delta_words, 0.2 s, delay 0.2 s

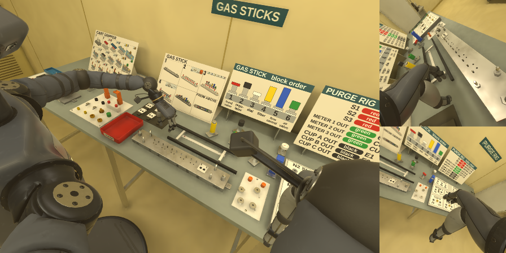R 192 313 139, 0 100 0, 71 0 70, 96, tips 15 -12 123, 21 106 124, 4 106 125, -13 107 122, -28 104 102. L -74 626 696, 0 100 0, -84 0 54, 46, tips 15 -16 124, 24 -77 126, 6 -77 126, -10 -40 66, -21 -39 59. Base. Camera 1520, 5 66 75, 100 -8 0

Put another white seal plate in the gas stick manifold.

L left 62 down 6 away 81 cw 1 close 1t500500500i500501500m500500500r500499499l500500500 B500500500
